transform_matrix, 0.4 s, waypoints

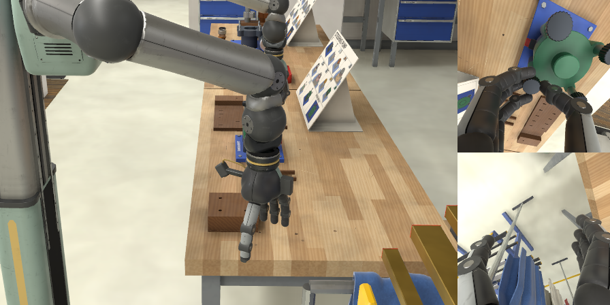R 476 -413 191, 1 2 -100, 43 90 3, 122, tips 0 -71 144, 23 69 147, 0 69 147, -23 69 147. L 546 447 150, -1 0 -100, -95 -30 1, 21, tips 0 17 143, 23 -7 142, 0 -22 147, -23 -8 142. Base. Camera 415 -1407 806, 0 91 -41, 100 1 1
right matrix: -0.903 0.429 0.011 0.476 0.430 0.903 0.025 -0.413 0.001 0.027 -1.000 0.191; gripper: 0.122; thumb: 0.000 -0.071 0.144; index: 0.023 0.069 0.147; middle: 0.000 0.069 0.147; ring: -0.023 0.069 0.147
left matrix: 0.304 -0.953 -0.006 0.546 -0.953 -0.304 0.001 0.447 -0.003 0.005 -1.000 0.150; gripper: 0.021; thumb: 0.000 0.017 0.143; index: 0.023 -0.007 0.142; middle: 0.000 -0.022 0.147; ring: -0.023 -0.008 0.142
base: 0.000 0.000 0.000

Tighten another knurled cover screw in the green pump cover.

right matrix: -0.901 0.434 0.008 0.477 0.434 0.901 0.015 -0.413 0.000 0.017 -1.000 0.191; thumb: 0.000 -0.070 0.145
left matrix: -0.542 -0.840 0.002 0.549 -0.840 0.542 0.000 0.449 -0.001 -0.001 -1.000 0.151; gripper: 0.006; thumb: 0.000 0.000 0.137; index: 0.023 -0.007 0.143; middle: 0.000 -0.005 0.142; ring: -0.023 -0.009 0.143
